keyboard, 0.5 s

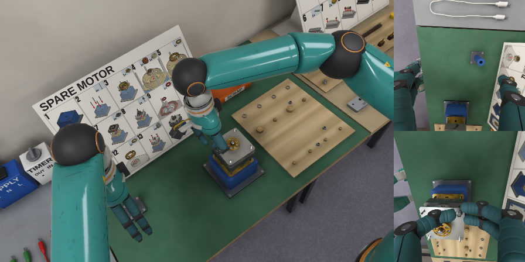R -34 649 401, 10 99 -1, -59 7 80, 8, tips 0 -13 130, 12 10 129, -12 14 132. L -217 606 237, 0 100 0, -57 0 82, 126, tips 0 76 146, 12 -74 147, -12 -74 147. Base. Camera 778, -9 82 56, 99 11 0

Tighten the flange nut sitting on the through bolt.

R> d3 s2 k2 q25 x8 thumb 0 5 0 index 0 -4 1 middle 0 -5 -1 L> x1
